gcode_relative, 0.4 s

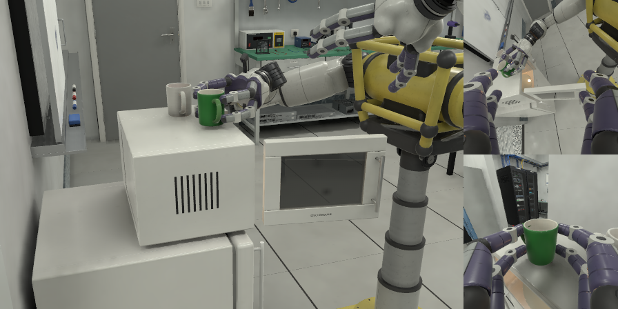R 791 -25 1183, 85 52 -9, 52 -85 0, 71, tips 29 -48 234, 29 49 234, -29 47 234, -29 -47 234. L 529 292 1346, 7 -81 -59, -89 21 -39, 202, tips 29 117 235, 29 -117 234, -29 -117 234, -29 117 234. Camera 1284 1263 1540, -37 -86 -35, -92 40 -1

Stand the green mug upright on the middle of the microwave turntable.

T1 G91 G1 X-49.2 Y25.9 Z20.9 A-0.3 B0.1 C-7.5 S56.4
